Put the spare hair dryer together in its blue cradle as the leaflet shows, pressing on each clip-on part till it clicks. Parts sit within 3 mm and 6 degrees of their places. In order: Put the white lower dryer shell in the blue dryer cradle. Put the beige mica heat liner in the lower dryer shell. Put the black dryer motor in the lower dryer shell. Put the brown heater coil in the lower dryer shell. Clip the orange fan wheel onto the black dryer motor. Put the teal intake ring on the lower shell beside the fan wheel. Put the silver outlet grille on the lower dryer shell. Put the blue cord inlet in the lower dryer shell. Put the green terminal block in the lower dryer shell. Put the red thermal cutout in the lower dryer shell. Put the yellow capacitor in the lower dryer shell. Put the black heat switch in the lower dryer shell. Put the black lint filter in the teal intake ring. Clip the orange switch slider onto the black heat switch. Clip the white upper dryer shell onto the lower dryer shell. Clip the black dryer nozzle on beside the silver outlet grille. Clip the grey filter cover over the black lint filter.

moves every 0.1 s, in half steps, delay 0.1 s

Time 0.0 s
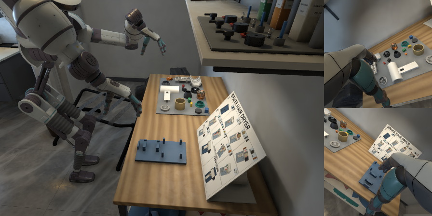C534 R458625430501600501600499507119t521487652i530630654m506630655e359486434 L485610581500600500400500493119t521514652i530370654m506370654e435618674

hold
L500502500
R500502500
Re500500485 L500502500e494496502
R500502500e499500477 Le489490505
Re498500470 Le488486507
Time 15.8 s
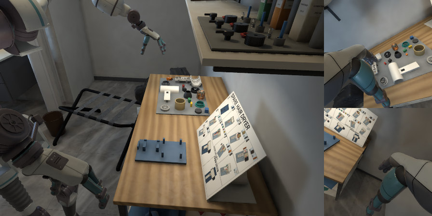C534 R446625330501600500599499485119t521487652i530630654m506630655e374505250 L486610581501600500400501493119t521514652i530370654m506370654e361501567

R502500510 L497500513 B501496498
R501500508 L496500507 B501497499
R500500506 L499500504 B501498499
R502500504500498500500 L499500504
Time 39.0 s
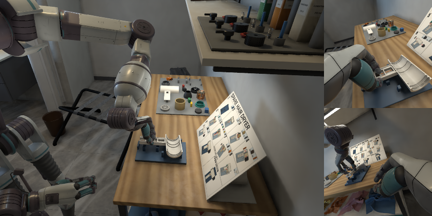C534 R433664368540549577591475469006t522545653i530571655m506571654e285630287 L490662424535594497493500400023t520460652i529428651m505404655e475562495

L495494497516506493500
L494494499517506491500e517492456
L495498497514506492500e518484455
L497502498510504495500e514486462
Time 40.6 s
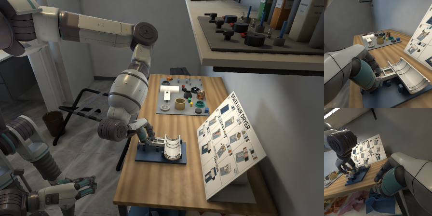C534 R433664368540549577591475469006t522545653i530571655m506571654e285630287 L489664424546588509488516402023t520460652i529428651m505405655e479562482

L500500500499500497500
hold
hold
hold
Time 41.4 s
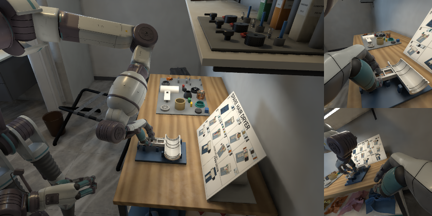C534 R433664368540549577591475469006t522545653i530571655m506571654e285630287 L488664424551586508489516402023t520460652i529428651m505405655e479563481

hold
hold
L502506501
L500514500
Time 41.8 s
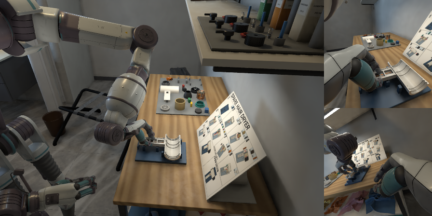C534 R433664368540549577591475469006t522545653i530571655m506571654e285630287 L488664424554584509489518402023t520460652i529428651m505405655e479564480

L500518500
L500520500
hold
Lt503480494m500515498
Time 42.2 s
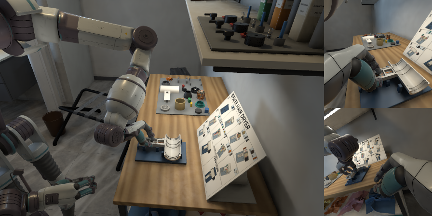C534 R433664368540549577591475469006t522545653i530571655m506571654e285630287 L488666424554584510489518402023t520460652i529428651m506404655e479566479

L503514502
hold
L505512503
L505504503
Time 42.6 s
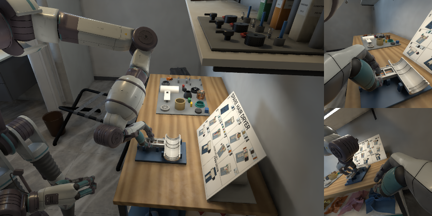C534 R433664368540549577591475469006t522545653i530571655m506571654e285630287 L488666423554583510489519402023t522459652i529428651m506403655e479566478

L504496505
L504488505
L503480502
hold
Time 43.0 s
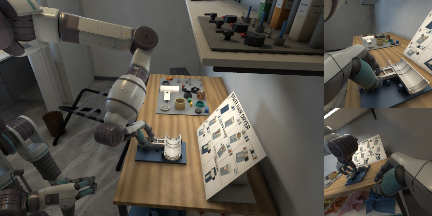C534 R433664368540549577592475469006t522545653i530571655m506571654e285630287 L488665424554584509489518402022t522457652i529428651m506402657e479564480

L500494500
L500500500
Li500501500m501519495
hold
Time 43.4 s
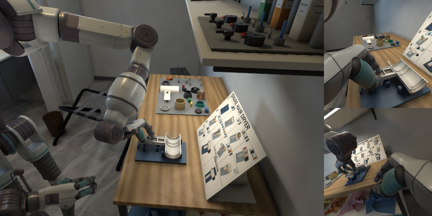C534 R433664368540549577591475469006t522545653i530571655m506571654e285630287 L488663424554584509489518402021t523456652i529428651m505402657e479564480

L498502499500500496500
L498506496500502493500
L496506495501502494500e505500480
L496504495501502494500t499484494e509492473
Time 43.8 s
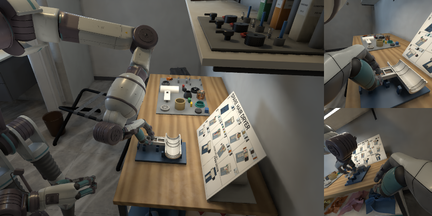C534 R433664368540549577591475469006t522545653i530571655m506571654e285630287 L488663424556582509489518402021t523456652i529429651m505402656e479565480

L496504495501502494500e509490473
Le506490478
L498500499501500498500
hold
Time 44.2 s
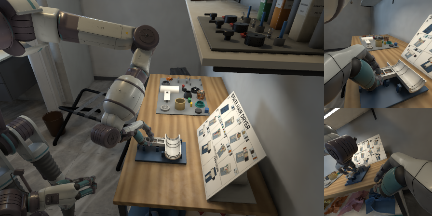C534 R433664368540549577591475469006t522545653i530571655m506571654e285630287 L488664423559580508488519403020t524456652i529429651m505402656e481563475

hold
hold
L500500500502502497500t497484495
L499502502502504492500
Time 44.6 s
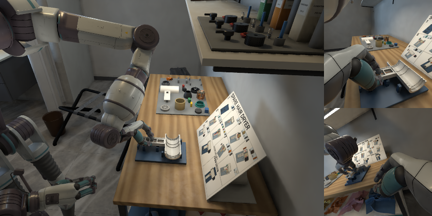C534 R433664368540549577591475469006t522545653i530571655m506571654e285630287 L488664423559580509488519403020t524456652i529429651m505402656e481563474

L497502501502506492500
L497502501503504495500
hold
hold
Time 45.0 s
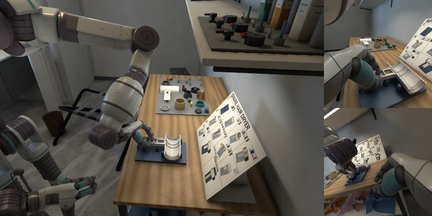C534 R433664368540549577591475469006t522545653i530571655m506571654e285630287 L487664423563577508486522403021t523457652i529429651m505402656e481564472

hold
L500500500498500496500
L497500501496500495500
L497500501496498495500t497484494m502519495
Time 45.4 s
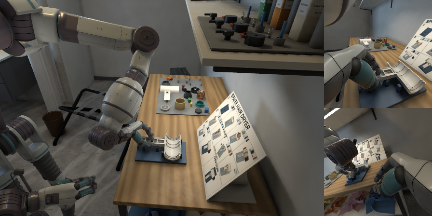C534 R433664368540549577591475469006t522545653i530571655m506571654e285630287 L488664423564577508486522403021t523457652i529429651m505402656e481564472

hold
L500506500
L500512500
L500516500
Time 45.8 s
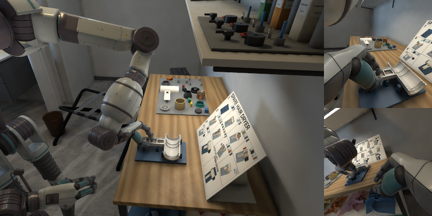C534 R433664368540549577591475469006t522545653i530571655m506571654e285630287 L487665423565576507487520403021t522457652i529429651m506402656e481565472

L500516500
L500514500
hold
hold
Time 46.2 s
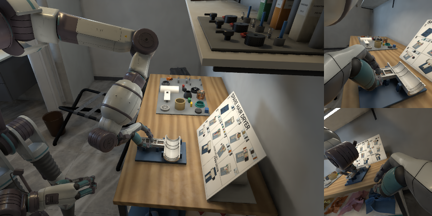C534 R433664368540549577591475469006t522545653i530571655m506571654e285630287 L487666423565575508488521403021t523456652i529429651m507401656e481566471

hold
L502502501
L502494501
L502484501
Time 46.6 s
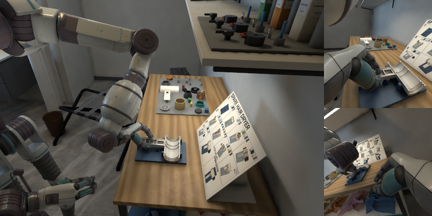C534 R433664368540549577592475469006t522545653i530571655m506571654e285630287 L487666423565575508487521403021t522456652i529429651m507402656e481566471

L502476501
L500484500
hold
hold
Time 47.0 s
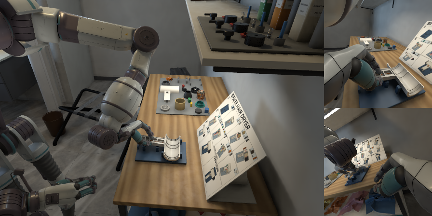C534 R433664368540549577591475469006t522545653i530571655m506571654e285630287 L487663423565576507487520403021t522457652i529429651m506402656e481564473

L500500500
hold
L497502501499500495500e504494486
L497504501497500489500e504494477
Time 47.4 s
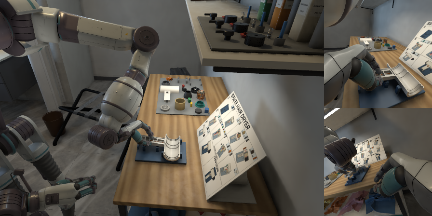C534 R433664368540549577591475469006t522545653i530571655m506571654e285630287 L487663423565576507487520403021t522457652i529429651m506402656e481564473

L498504499496498488500e505498475
L498504499497498489500e503500479
L499504502498498492500e502500480
L500500500497498493500
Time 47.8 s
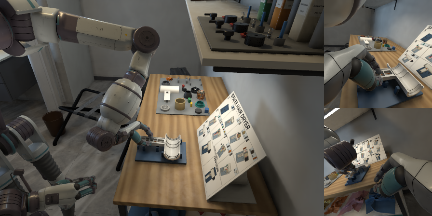C534 R433664368540549577592475469006t522545653i530571655m506571654e285630287 L487664423571571506489519402021t521457652i529429651m506402656e482563468

L499502502499498497500
hold
L500500500
hold
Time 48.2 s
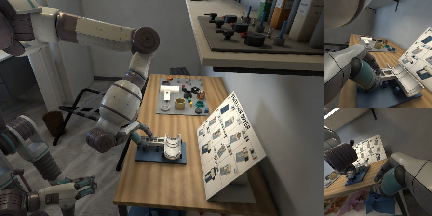C534 R433664368540549577591475469006t522545653i530571655m506571654e285630287 L487664423572569506491518402021t521457652i529429651m506402656e482563467

hold
hold
L500500500501500498500t497485495m501520495e502496492
hold
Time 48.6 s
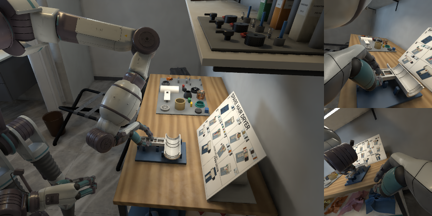C534 R433664368540549577591475469006t522545653i530571655m506571654e285630287 L487664423572569506491518402021t521457652i529429651m506402656e482563467

L498502499
L498508499
L500514500
L500516500
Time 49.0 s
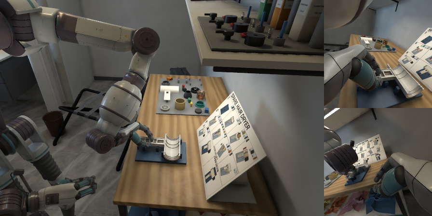C534 R433664368540549577591475469006t522545653i530571655m506571654e285630287 L487665423573568506491519402022t520458652i529429651m506402656e482564465

L500516500
L500510500
L500504500
hold
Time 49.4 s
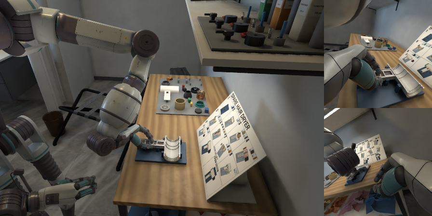C534 R433664368540549577591475469006t522545653i530571655m506571654e285630287 L487668423573568506491518402021t521457652i529429651m506402656e482565465

hold
Lt499492498m501510498
Lt499500500m500501500
Lt500501500i500499500m500499500
